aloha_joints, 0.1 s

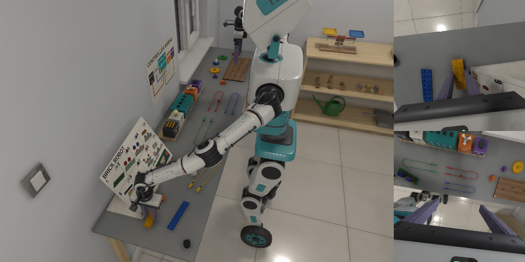R joints 94 96 -66 128 -72 112 -145, 270 -410 1096, 0 0 -100, 0 -100 0, 128. L joints 67 53 -99 39 103 -62 -106, 488 570 750, 0 0 -100, 100 1 0, 31. Torso joints 403. Base. Camera 66 1166 1897, 22 -71 -67, -96 -27 -3
[1.166, 0.921, -1.723, 0.673, 1.802, -1.081, -1.851, 0.24, 1.639, 1.684, -1.144, 2.228, -1.257, 1.960, -2.537, 1.00, 0.403, 0.000, 0.000, 0.000]

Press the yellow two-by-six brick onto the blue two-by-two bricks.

[1.220, 0.987, -1.730, 0.799, 1.756, -1.109, -1.780, 0.00, 1.640, 1.685, -1.144, 2.229, -1.257, 1.960, -2.537, 1.00, 0.403, 0.000, 0.000, 0.000]
